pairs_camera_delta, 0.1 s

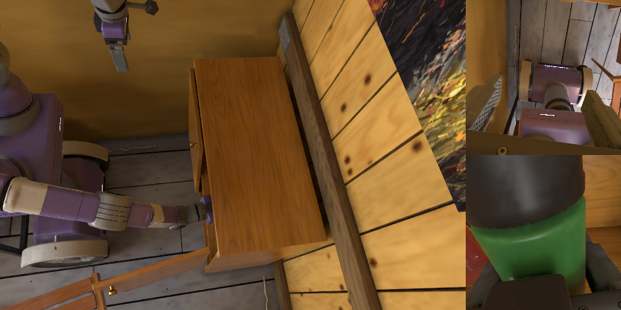R 9 178 1184, 91 -18 38, 32 88 -35, 77. L -288 -275 835, -13 40 91, 8 92 -39, 94. Camera 1772, 13 -40 -91

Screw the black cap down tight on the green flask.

R: position x=-1 y=+2 z=+3 rotation rx=-0.1 ry=+0.0 rz=+0.0 grip=-8 | L: position x=-1 y=+0 z=+0
